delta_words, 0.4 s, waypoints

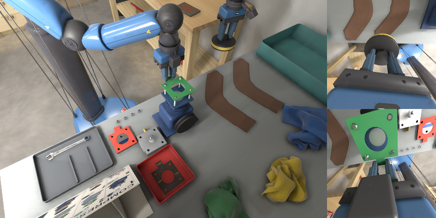R 20 512 507, 1 100 0, -86 0 -51, 23. L 264 482 717, 0 100 0, -93 0 -37, 36. Base. Camera 1589, 0 82 57, 100 0 0

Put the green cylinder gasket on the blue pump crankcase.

R down 3 tipaway 0 close 23 L left 1 up 1 near 1 tipaway 0 close 36 B500500500
